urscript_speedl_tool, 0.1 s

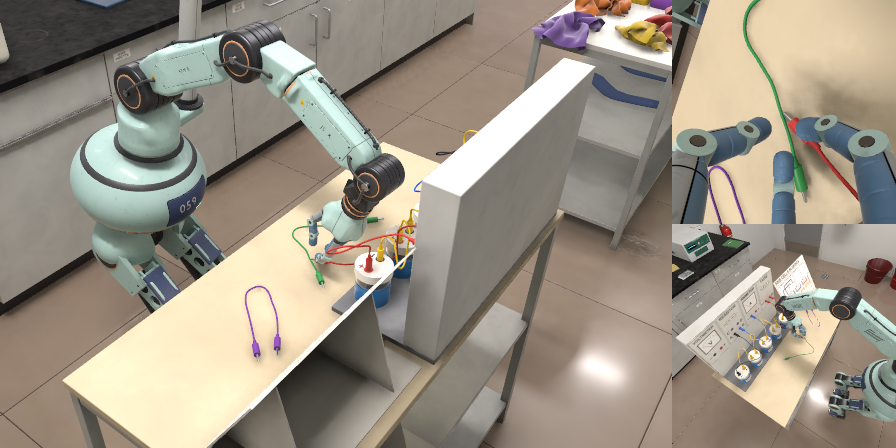R -9 938 1132, -42 88 24, 72 48 -49, 24, tips 0 -20 147, 17 10 147, -18 10 146. Base. Camera 984, 1 61 79, 100 -2 0

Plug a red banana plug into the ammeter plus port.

speedl(in_tool([0.019, 0.048, 0.035, 0.00, 0.00, 0.00]), a=5)
rq_move(211)
set_thumb([0.000, 0.000, 0.000])
set_index([0.000, 0.000, 0.000])
set_middle([0.000, 0.000, 0.000])
set_base([0.000, 0.000, 0.00])
